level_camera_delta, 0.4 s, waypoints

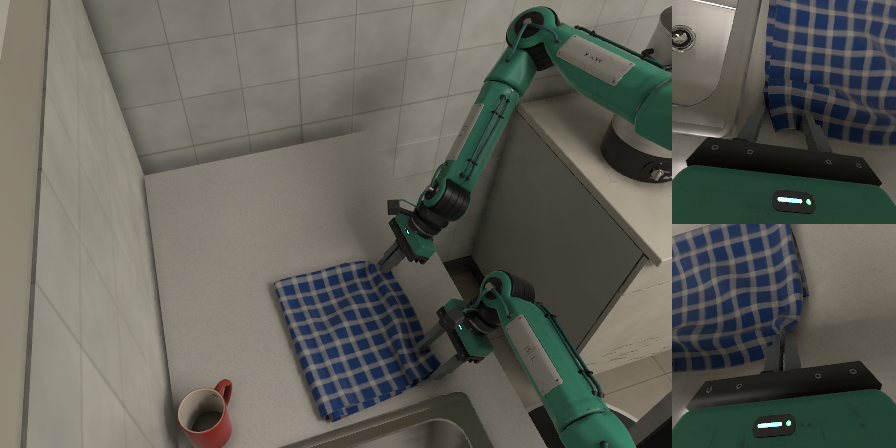R 114 946 714, -55 81 -19, -32 0 95, 4. L 191 954 494, -55 81 -18, -30 1 95, 57. Camera 973, 1 75 66, 100 -1 0

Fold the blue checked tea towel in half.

R500500500500500500496 L502501497502500501499
